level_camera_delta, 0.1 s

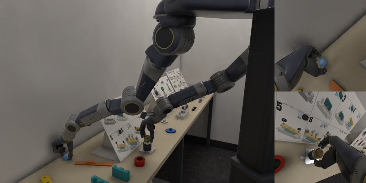R 52 501 1032, 0 100 0, -54 0 84, 52, tips 15 13 124, 24 80 126, 6 80 125, -10 40 66, -21 39 59. L -363 561 954, 0 100 0, 80 0 -60, 31, tips 15 -15 124, 15 -79 125, 6 -44 74, -10 -40 66, -21 -39 60. Base. Camera 580, 0 23 97, 100 0 0

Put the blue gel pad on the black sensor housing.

R500500500500500500498t500502500i500498500m500498500r500500500l500500500 L500500500500500500499t500498500i500502500m500500500r500500500l500500500 B500500500
